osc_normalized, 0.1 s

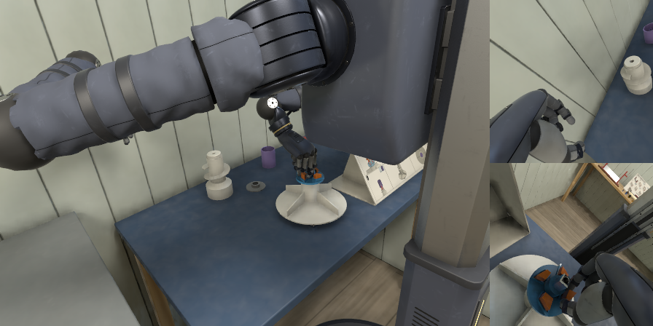R 312 -113 136, 0 0 -100, -99 -12 0, 4, tips 15 33 124, 16 60 125, 7 44 67, -10 42 59, -22 41 54. L 591 271 320, 0 0 -100, -82 57 0, 16, tips 15 -25 124, 15 -69 125, 6 -43 74, -10 -40 66, -21 -39 60. Base. Camera -217 512 587, 71 -55 -44, -65 -75 -11

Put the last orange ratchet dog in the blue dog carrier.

[0.000, 0.000, -0.005, 0.000, 0.000, 0.000, 1.00, 0.000, 0.000, 0.000, 0.000, 0.000, 0.000, 0.000, 0.000, 0.000, 0.000, 0.000, 0.000, 0.000, 0.000, 0.000, 0.000, 0.000, 0.000, 0.000, 0.000, 0.000, 0.66, 0.000, 0.000, 0.000, 0.000, 0.000, 0.000, 0.000, 0.000, 0.000, 0.000, 0.000, 0.000, 0.000, 0.000, 0.000, 0.000, 0.000, 0.000]
